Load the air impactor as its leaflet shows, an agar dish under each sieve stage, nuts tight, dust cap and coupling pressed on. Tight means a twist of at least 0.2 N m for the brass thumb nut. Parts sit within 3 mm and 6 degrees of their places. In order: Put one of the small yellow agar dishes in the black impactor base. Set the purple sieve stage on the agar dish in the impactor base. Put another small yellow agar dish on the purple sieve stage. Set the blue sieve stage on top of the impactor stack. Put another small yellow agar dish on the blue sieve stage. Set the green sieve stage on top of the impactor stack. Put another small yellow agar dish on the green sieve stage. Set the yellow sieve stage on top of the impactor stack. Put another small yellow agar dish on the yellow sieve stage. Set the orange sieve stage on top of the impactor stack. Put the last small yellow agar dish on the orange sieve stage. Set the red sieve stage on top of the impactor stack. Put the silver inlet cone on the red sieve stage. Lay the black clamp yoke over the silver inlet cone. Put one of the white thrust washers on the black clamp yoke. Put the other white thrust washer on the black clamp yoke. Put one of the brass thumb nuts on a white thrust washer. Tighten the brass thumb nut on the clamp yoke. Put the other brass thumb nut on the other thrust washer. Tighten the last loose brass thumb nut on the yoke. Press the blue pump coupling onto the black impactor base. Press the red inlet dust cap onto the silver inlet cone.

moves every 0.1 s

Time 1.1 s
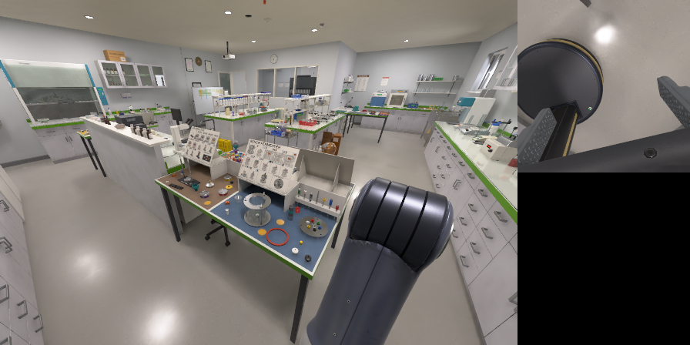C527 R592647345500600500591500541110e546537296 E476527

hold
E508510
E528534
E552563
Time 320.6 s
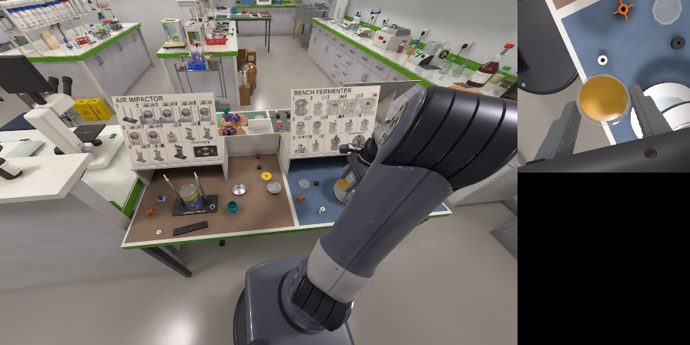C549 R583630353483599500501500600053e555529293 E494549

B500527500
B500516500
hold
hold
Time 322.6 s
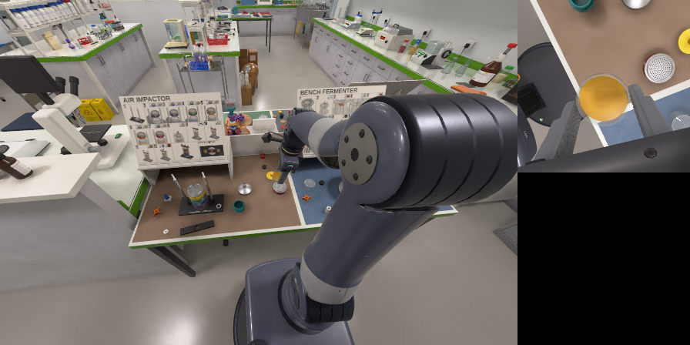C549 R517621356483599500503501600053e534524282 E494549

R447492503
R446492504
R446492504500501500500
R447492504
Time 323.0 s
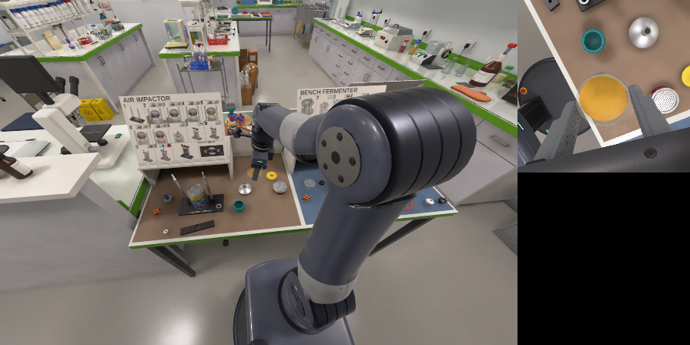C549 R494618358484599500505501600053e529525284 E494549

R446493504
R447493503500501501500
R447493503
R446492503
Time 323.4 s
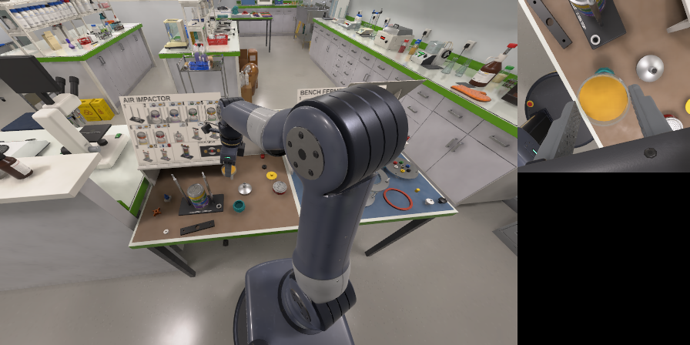C549 R470615359484599500506500600053e522527290 E494549

R445492503500501501500
R445492503
R447494504
R447499503
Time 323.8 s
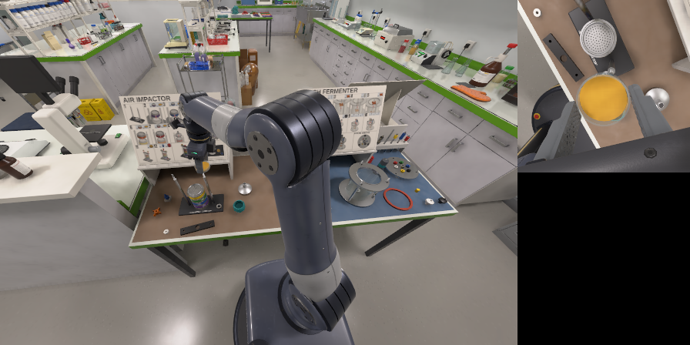C549 R446612361483599501507500600053e511532297 E494549

R450507503500501501500
R463524502
R477541502501501501500
R490549500
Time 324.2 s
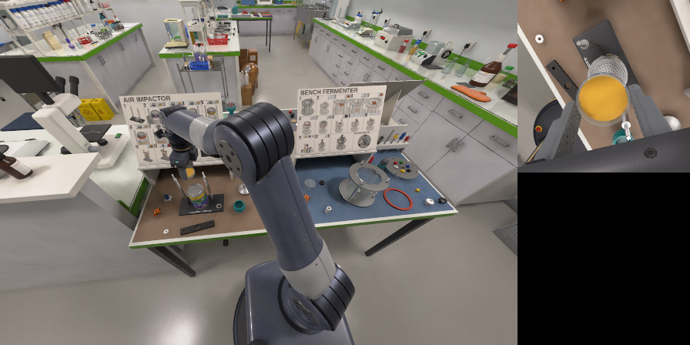C549 R432625362483599501508500600053e499539304 E494549

R499550499500501501500
R502545498
R503536499
R502527499
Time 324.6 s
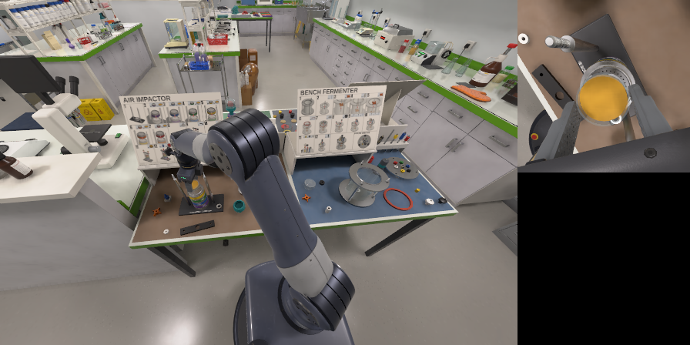C549 R432644361483598501509501600053e494544308 E494549

R503521500
R502510500
hold
hold
hold
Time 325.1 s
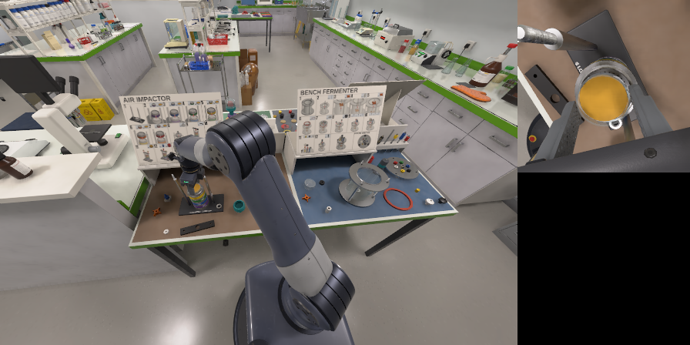C549 R432648361483598501509501600053e493546310 E494549

hold
hold
R502498499
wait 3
R500502502
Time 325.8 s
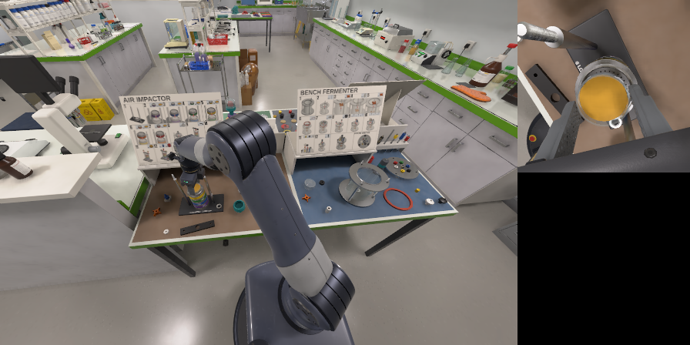C549 R432648361483598501509501600053e493545309 E494549

R498504503
R499506502
R500505500
hold
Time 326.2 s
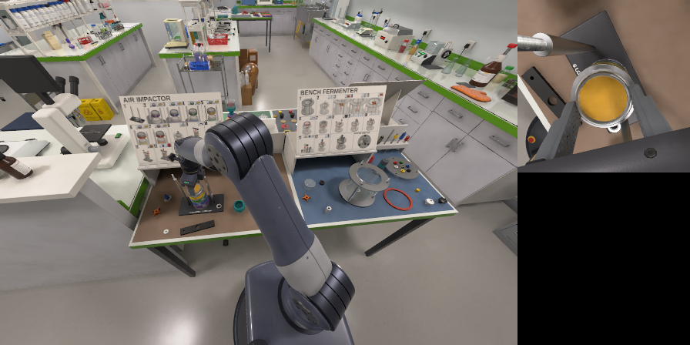C549 R431650362483598501509501600053e492547311 E494549

hold
R501500499500500500515
hold
hold
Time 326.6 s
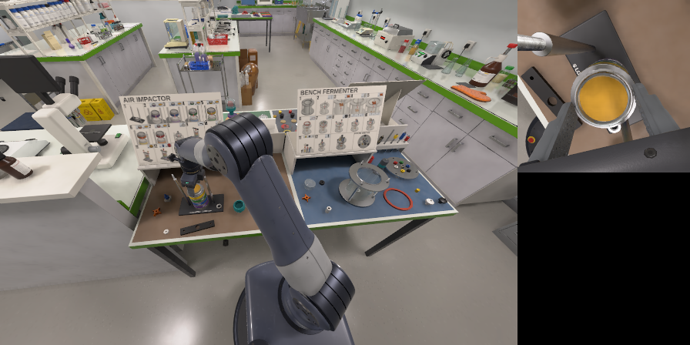C549 R431650362483598501509501600065e492547311 E494549

hold
hold
hold
R504488499501501499500
R510476499
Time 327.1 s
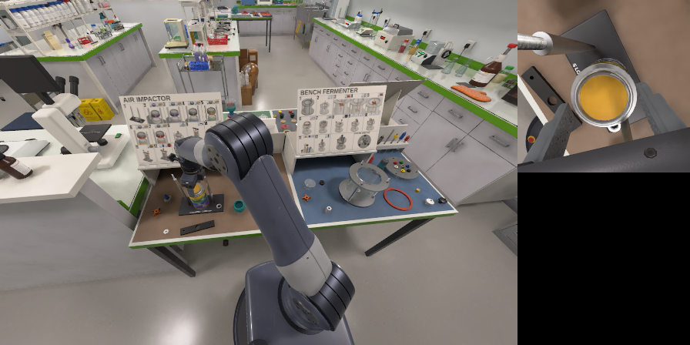C549 R432649362483599502509500600068e493546310 E494549

R525471497500501499500
R540474497499502498500
R548481496499502498500
R552488495500502498500
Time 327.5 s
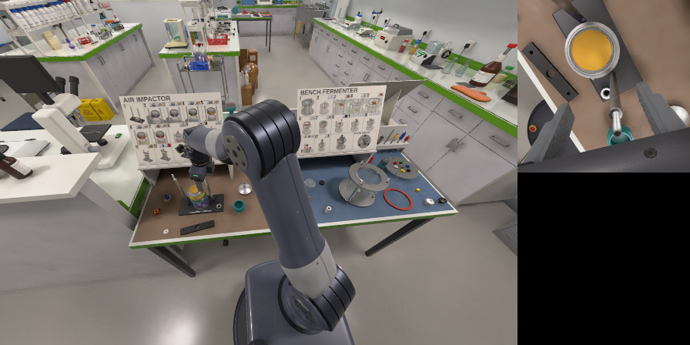C549 R447638361485599502512500599068e503538305 E494549

R556492495500502498500
R555493495500501498500
R554495495499501498500
R553496494499501498500
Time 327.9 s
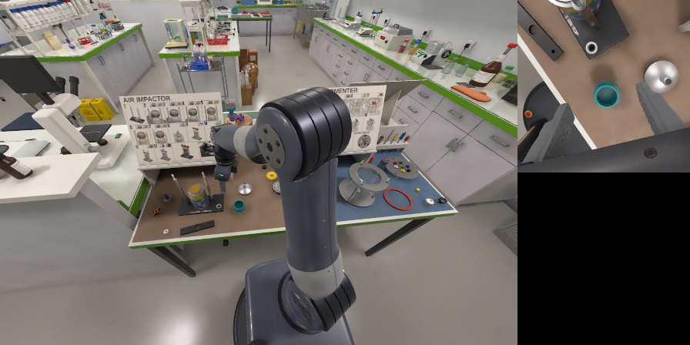C549 R470635359488599502514500599068e515531298 E494549

R553496493500501498500
R552495491500502498500
R552494488500502498500
R552494487500501498500
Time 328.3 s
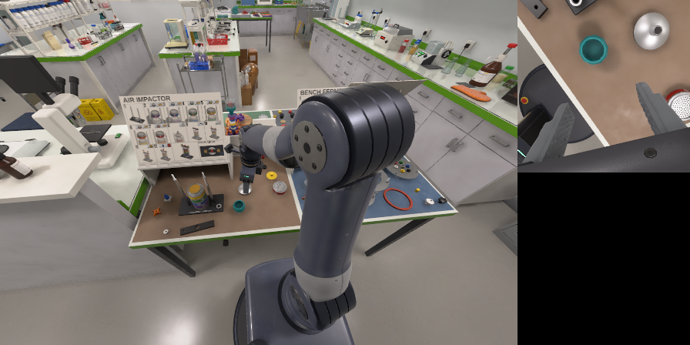C549 R492633355490599502516500599068e525526290 E494549

R553494486500501497500
R554494485
R552495482499501498500
R552495481499502498500
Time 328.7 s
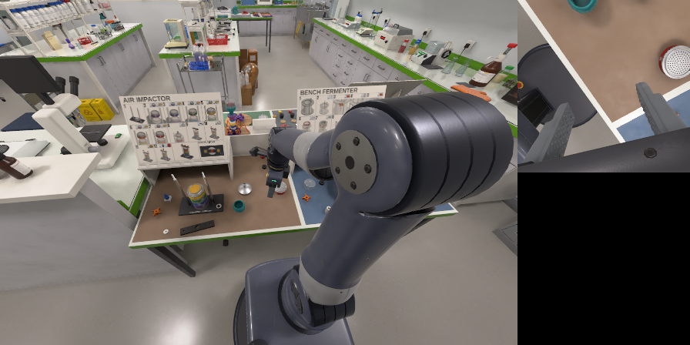C549 R512631349492600502517500598068e533524280 E494549

R551495480499502497500
R550494480
R550494480500501497500
R551494479500502497500
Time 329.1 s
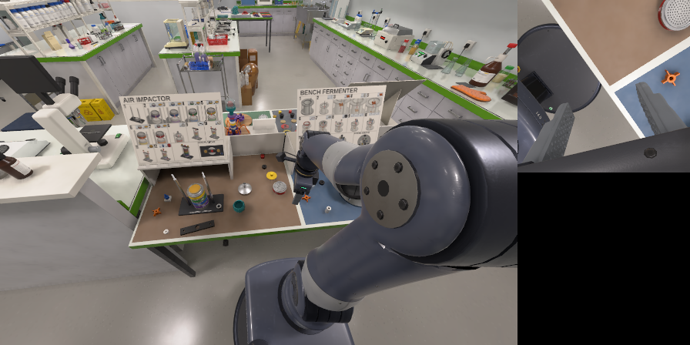C549 R537629340495600501520500598068e535523269 E494549

R551494478
R550494478499501498500
R549495478499501497500
R548495477499501497500
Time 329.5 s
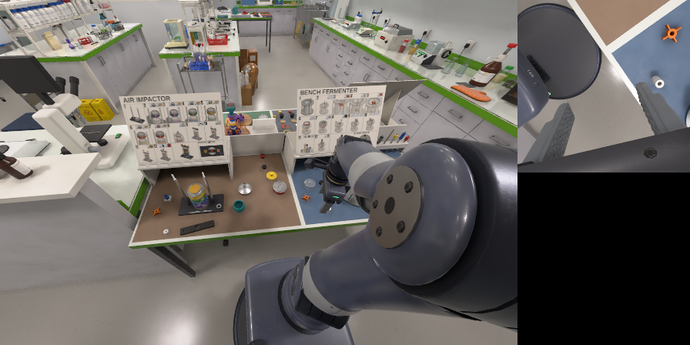C549 R558626330497600501522500598068e533523263 E494549

R547494478499502498500
R544493480
R535494485499501498500
R523497490
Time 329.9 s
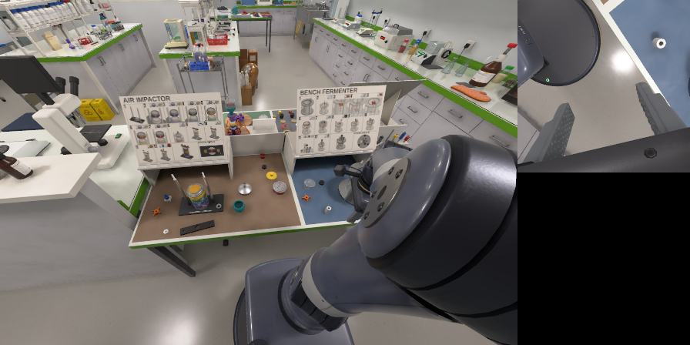C549 R575624321498600500524500597068e532523263 E494549

R512499496500500498500
R505499499
hold
hold
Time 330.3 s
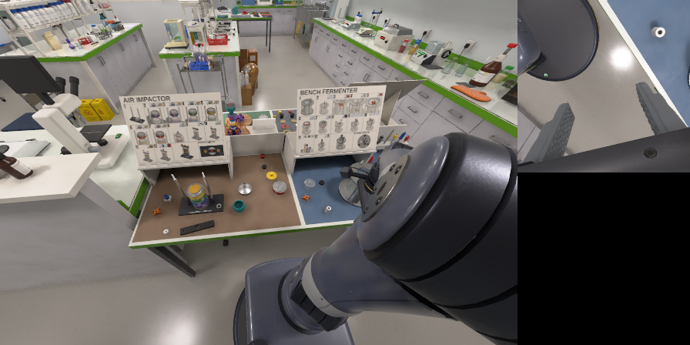C549 R578624320500600500524500597068e532523263 E494549

hold
hold
R500500501
R499501502
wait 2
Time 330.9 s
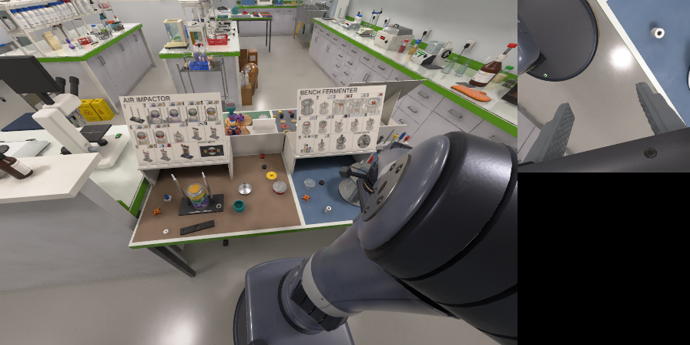C549 R578624320500600500524500597068e532523264 E494549

hold
B500499500
B499495500
B499490500
B498484500
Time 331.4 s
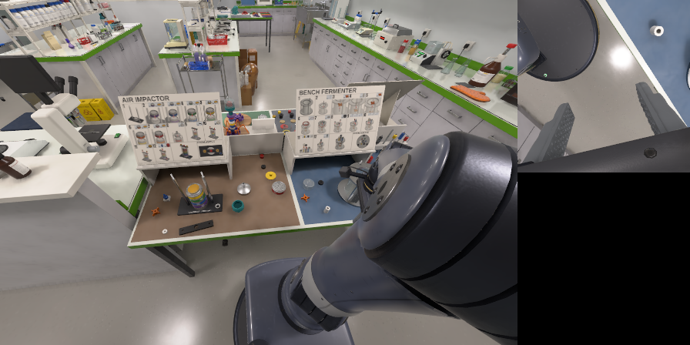C549 R578624320500600500524500597068e533523264 E494549

B497478500
B496473500
B496468500
B496463500
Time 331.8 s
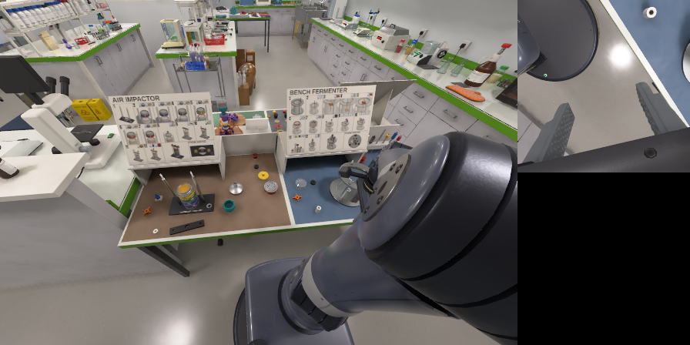C549 R578624320500600500524500597068e533523264 E494549

B495458500
B494454500
B493449500
B493445500
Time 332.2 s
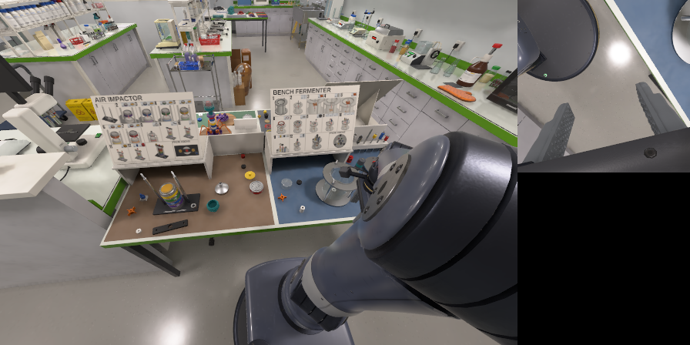C549 R578624320500600500524500597068e533523263 E494549

B493442500
R501500500 B492439500
B492436500
B491434500
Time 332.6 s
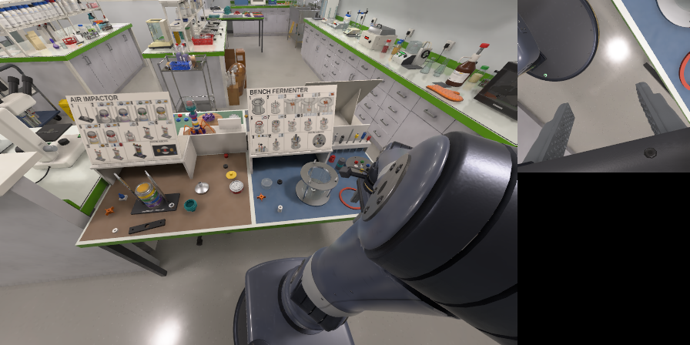C549 R578624320500600500524500597068e533523264 E494549

B491432499
B491430499
B491427500
B491427500
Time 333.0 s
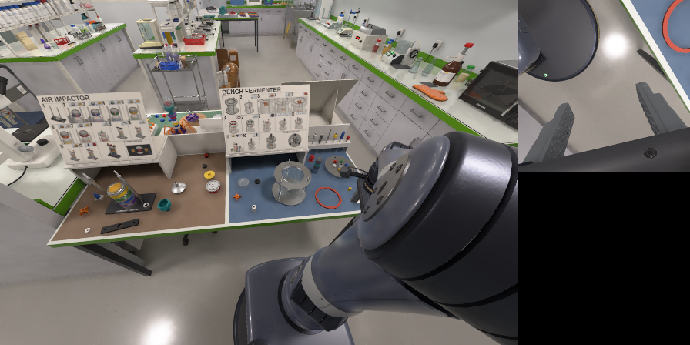C549 R578624320500600500524500597068e532523263 E494549

B491426500
B491427500
B490426500
B490428500
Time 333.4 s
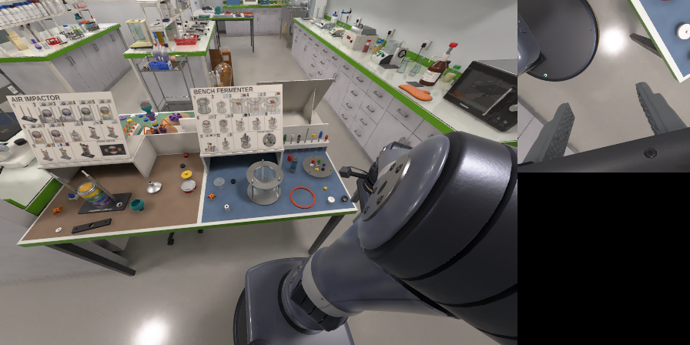C549 R578624320500600500524500597068e532523263 E494549

B491428500
B492431500
B492433500
B491434500
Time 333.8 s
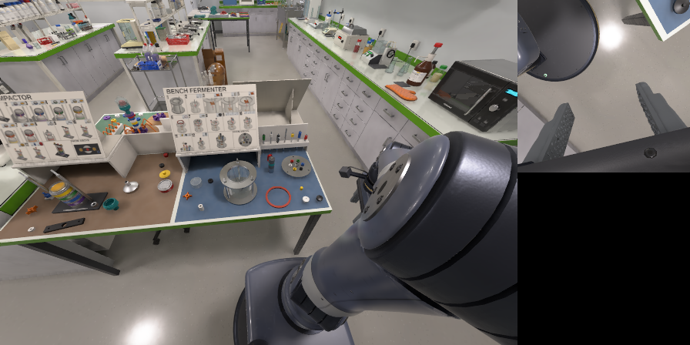C549 R578624320500600500524500597068e532523263 E494549

B492438500
B492441500
B493445500
B493448500
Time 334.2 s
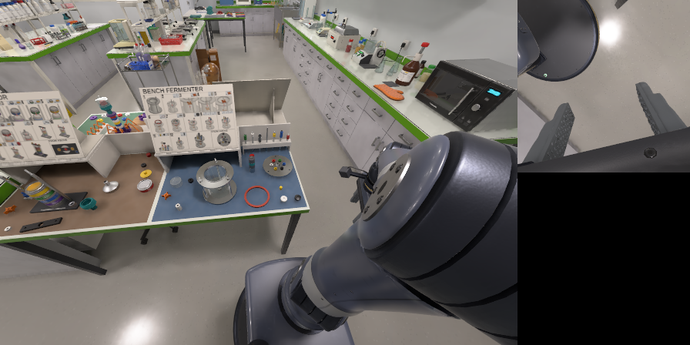C549 R578624320500600500524500597068e532523264 E494549

B494451500
B495457500
B495462500
B495467500
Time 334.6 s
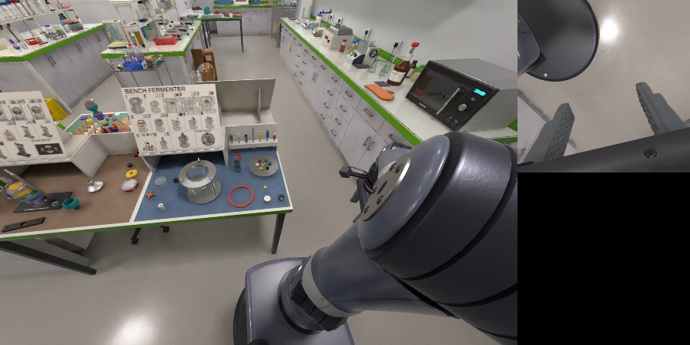C549 R578624320500600500524500597068e532523263 E494549

B496471500
B497476500
B498482500
B499488500
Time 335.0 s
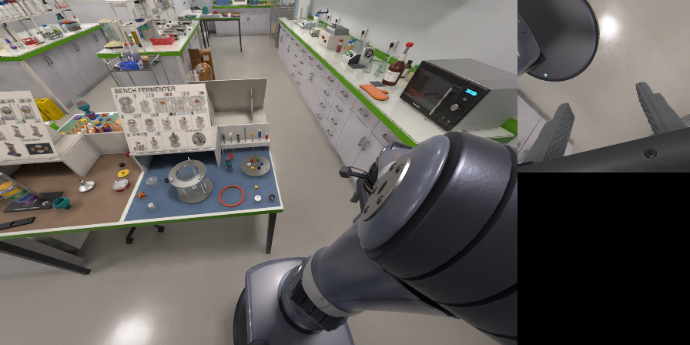C549 R578624320500600500524500597068e532523264 E494549

B499494500
B500497501
B500496505
B500491512
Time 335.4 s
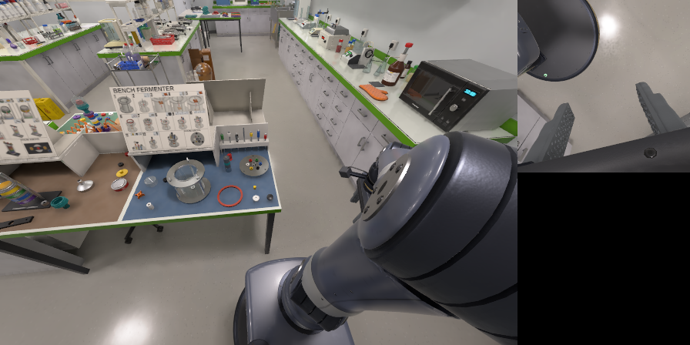C549 R578624320500600500524500597068e533523263 E494549

B500486519
B500480525
B500476532
B500471539
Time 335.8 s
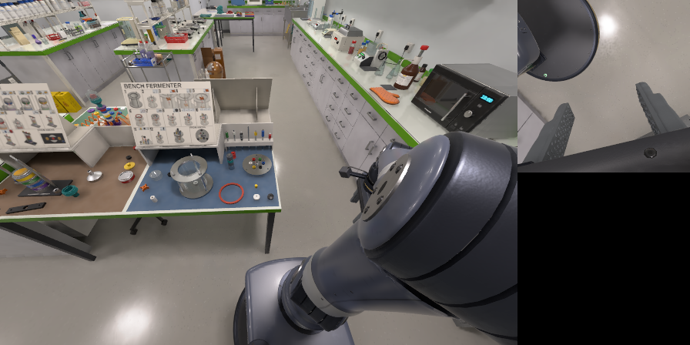C549 R578624320500600500524500597068e532523264 E494549

B500466545
B501462550
B501458555
B502455560
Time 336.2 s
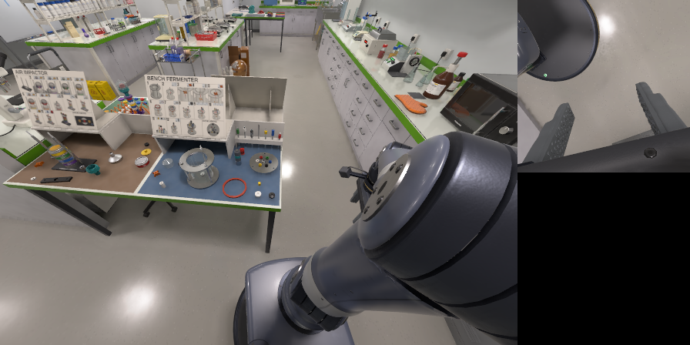C549 R578624320500600500524500597068e533523264 E494549

B502451565
B502448569
B502445573
B503443576
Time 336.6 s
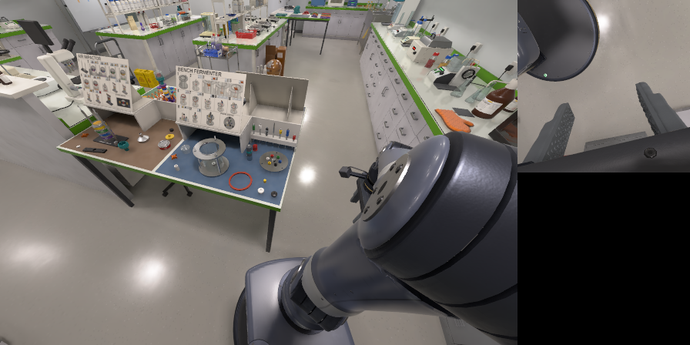C549 R578624320500600500524500597068e532523264 E494549

B503441579
B503439581
B503437583
B503436584
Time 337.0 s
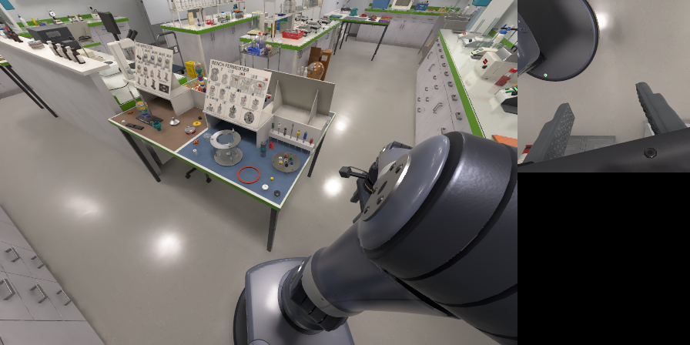C549 R578624320500600500524500597068e532523264 E494549

B504436586
B504437584
B503437584
B503437584
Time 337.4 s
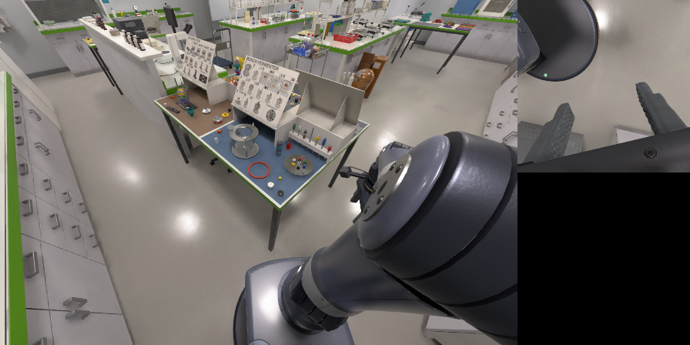C549 R578624320500600500524500597068e532523264 E494549

B503439581
B503440579
B503442577
B503445573
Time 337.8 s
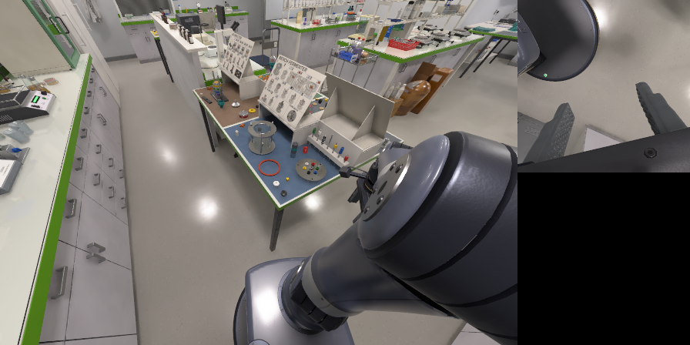C549 R578624320500600500524500597068e535523264 E494549

B502448569
B502451565
B501454561
B501458556
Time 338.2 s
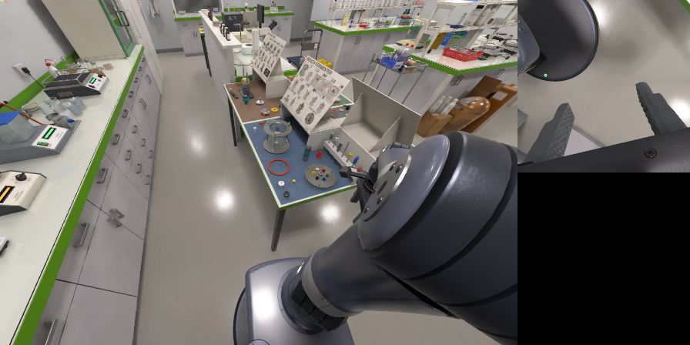C549 R578624320500600500524500597068e534523264 E494549

B501462550
B501466545
B500471538
B500476532
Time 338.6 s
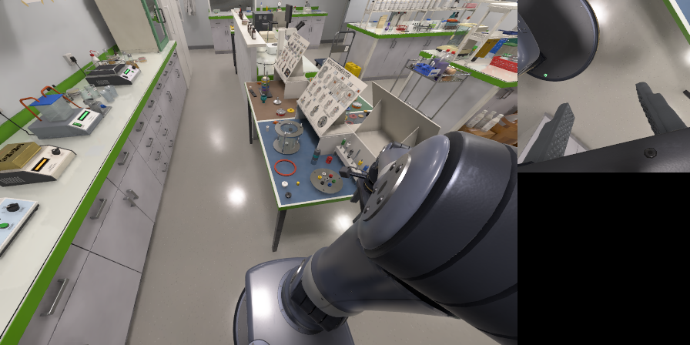C549 R578624320500600500524500597068e532523263 E494549

B500481526
B500485520
B500491512
B500496505
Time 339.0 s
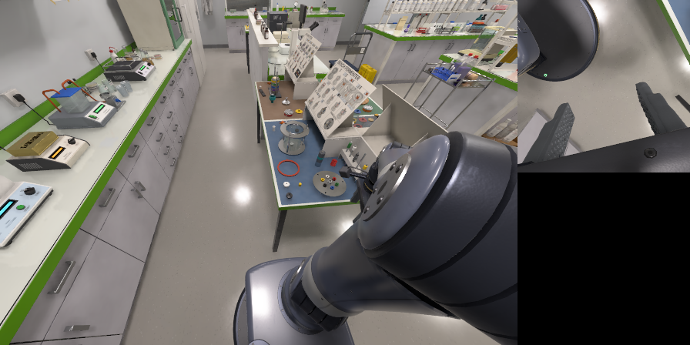C549 R578624320500600500524500597068e532523264 E494549

B500497501
B500495500
B500490500
B500485500
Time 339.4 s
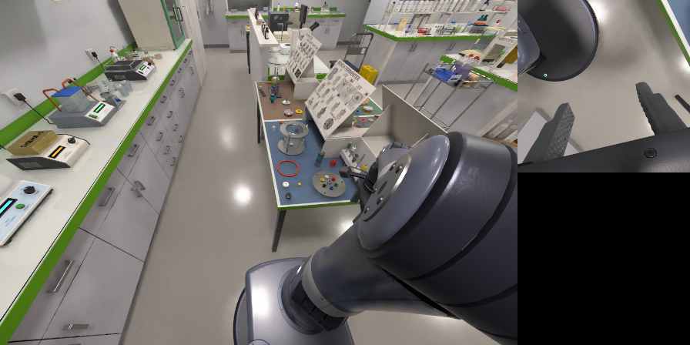C549 R578624320500600500524500597068e533523264 E494549

B500480500
B500476500
B500472500
B500468500
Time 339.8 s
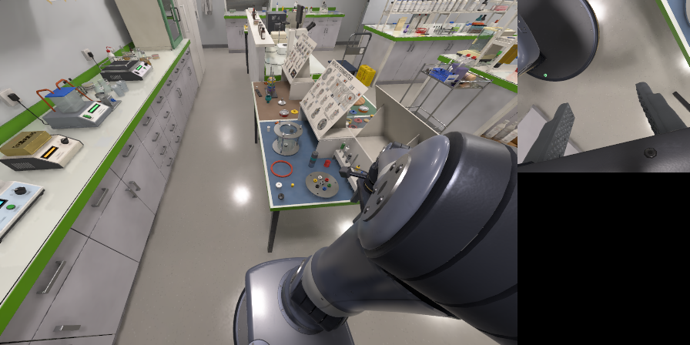C549 R578624320500600500524500597068e532523264 E494549

B500463501
B500459501
B500455500
B500452500
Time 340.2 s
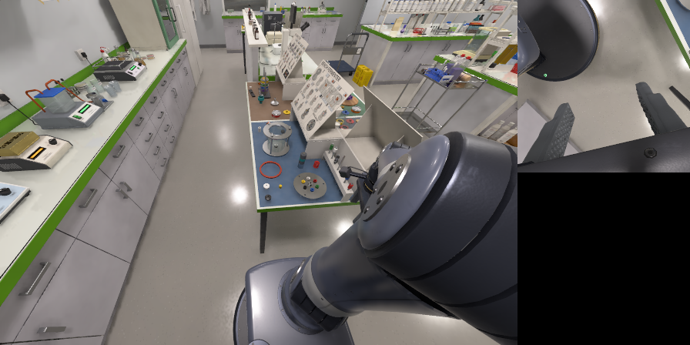C549 R578624320500600500524500597068e532523264 E494549

B500447500
B500444501
B500442501
B500440500
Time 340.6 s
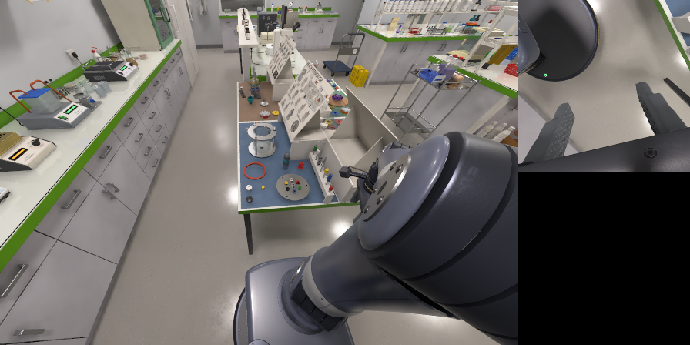C549 R578624320500600500524500597068e532523263 E494549

B500436500
B500433501
B500432501
B500430500
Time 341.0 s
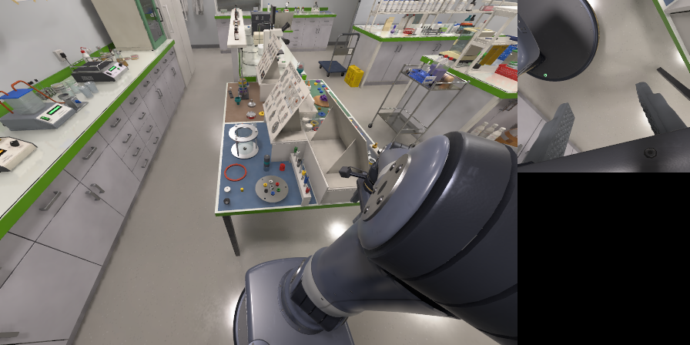C549 R578624320500600500524500597068e532523263 E494549

B500428500
B500427501
B500425501
B500425501
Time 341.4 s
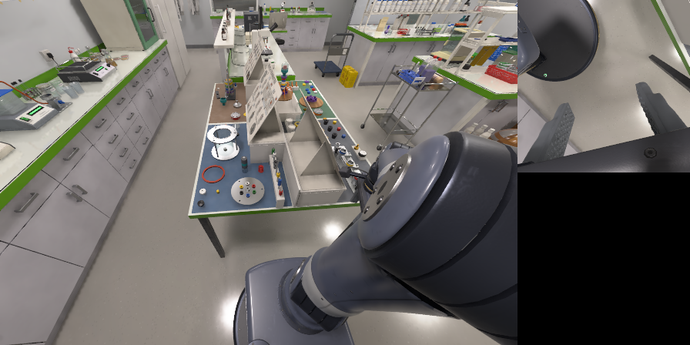C549 R578624320500600500524500597068e532523264 E494549

B500425501
B500425501
B500426500
B500426500
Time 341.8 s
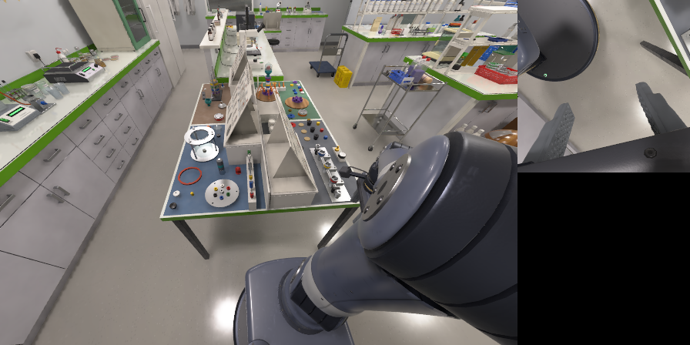C549 R578624320500600500524500597068e532523264 E494549

B501425501
B501428501
B500429500
B499429500
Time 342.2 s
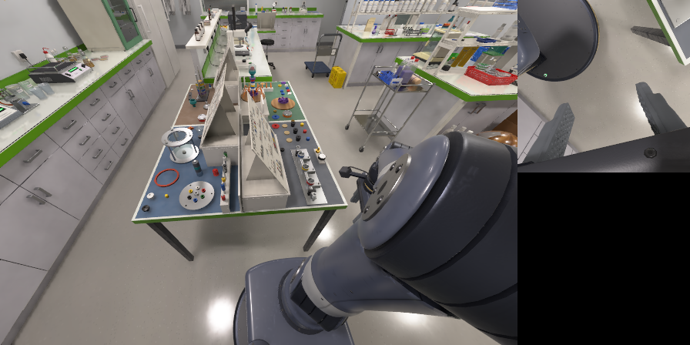C549 R578624320500600500524500597068e533523263 E494549

B500432501
B500435501
B500436501
B500439500
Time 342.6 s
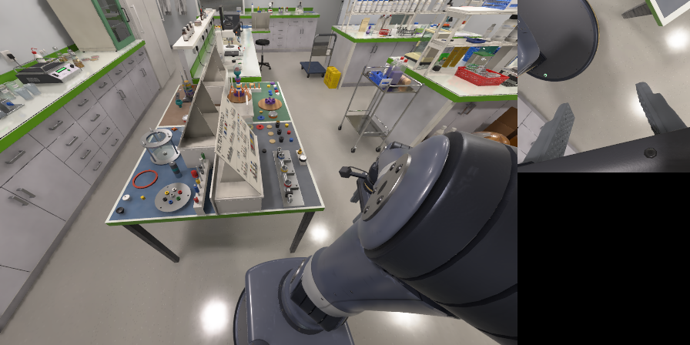C549 R578624320500600500524500597068e532523263 E494549

B500443500
B500445500
B500448501
B500451501
